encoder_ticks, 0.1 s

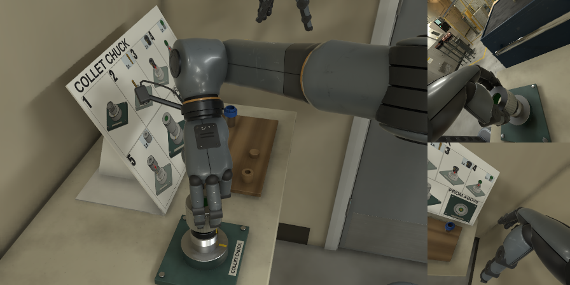R joints 89 50 -57 88 -112 87 -126, 606 -34 250, 0 0 -100, 100 0 0, 96, tips 17 -13 122, 29 106 124, 6 107 125, -18 107 121. L joints 101 84 -109 100 98 -109 164, 495 458 122, -3 0 -100, 70 -71 -2, 50, tips 16 -14 124, 27 -80 125, 6 -81 125, -14 -43 56. Torso joints 567. Camera 212 841 588, 46 -67 -59, -83 -56 -1
3062,2622,1403,3045,768,3041,611,96,17,-13,122,29,106,124,6,107,125,-18,107,121,3193,3000,812,3188,3166,812,3909,50,16,-14,124,27,-80,125,6,-81,125,-14,-43,56,567

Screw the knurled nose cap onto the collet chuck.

3062,2623,1403,3046,769,3041,612,96,17,-13,122,29,106,124,6,107,125,-18,107,121,3188,2999,812,3190,3164,816,3912,35,17,-34,121,26,-70,124,6,-71,123,-14,-43,56,567
